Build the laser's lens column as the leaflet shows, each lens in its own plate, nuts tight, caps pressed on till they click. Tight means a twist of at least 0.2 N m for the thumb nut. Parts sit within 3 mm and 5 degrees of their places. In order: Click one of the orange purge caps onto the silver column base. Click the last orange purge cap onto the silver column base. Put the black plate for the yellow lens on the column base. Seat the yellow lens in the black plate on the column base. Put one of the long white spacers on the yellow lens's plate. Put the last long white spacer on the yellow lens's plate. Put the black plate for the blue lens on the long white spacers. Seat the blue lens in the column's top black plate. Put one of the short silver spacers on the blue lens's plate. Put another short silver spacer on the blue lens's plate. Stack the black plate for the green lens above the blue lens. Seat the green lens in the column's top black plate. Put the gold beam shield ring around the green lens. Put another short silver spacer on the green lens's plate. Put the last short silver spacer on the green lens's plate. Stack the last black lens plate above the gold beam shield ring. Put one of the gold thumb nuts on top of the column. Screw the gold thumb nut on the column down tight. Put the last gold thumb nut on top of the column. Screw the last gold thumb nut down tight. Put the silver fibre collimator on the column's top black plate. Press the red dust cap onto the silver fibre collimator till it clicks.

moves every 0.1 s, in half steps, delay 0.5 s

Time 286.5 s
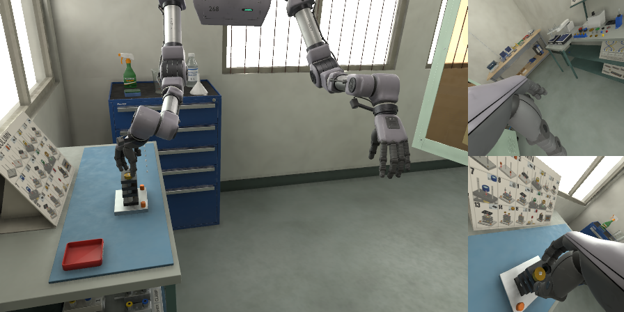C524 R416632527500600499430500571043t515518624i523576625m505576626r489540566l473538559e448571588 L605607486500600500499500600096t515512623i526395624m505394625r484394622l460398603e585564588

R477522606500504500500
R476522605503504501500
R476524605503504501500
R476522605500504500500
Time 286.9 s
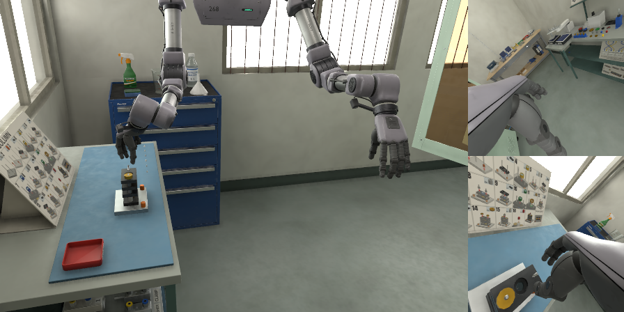C524 R411634548500600499431501573043t515518624i523576625m505576626r489540566l473538559e444577609 L605607486500600500499500600096t515512623i526395624m505394625r484394622l460398603e585564588

R477522606500504500500
R476522605
R475522603500504500500
R476522605500504500500
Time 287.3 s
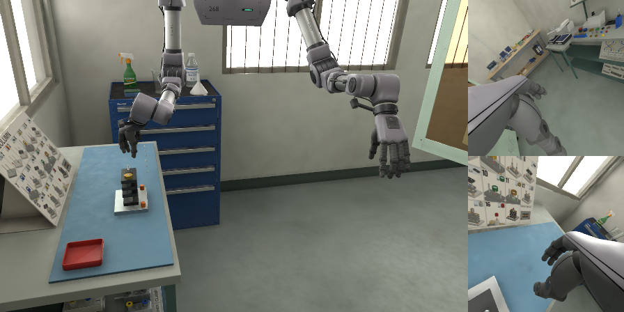C524 R406639570500600500434500575043t515518624i523576625m505576626r489540566l473538559e439578630 L605607486500600500499500600096t515512623i526395624m505394625r484394622l460398603e585564588

R475522608500504500500
R478522604500504500500
R478522604502504499500
R475522608502504499500
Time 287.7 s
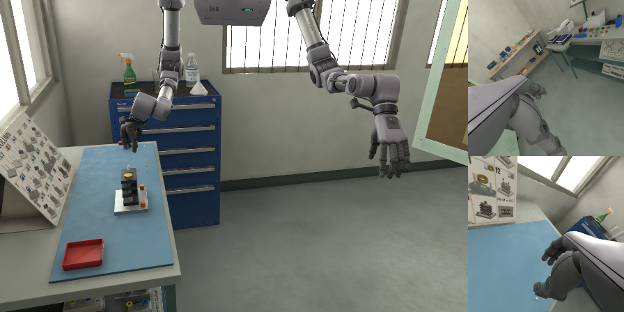C524 R401643593500600500435500576043t515518624i523576625m505576626r489540566l473538559e434574650 L605607486500600500499500600096t515512623i526395624m505394625r484394622l460398603e585564588

R474520606500504500500
R475522608500504500500
R478522604500504500500
R477522606500504500500
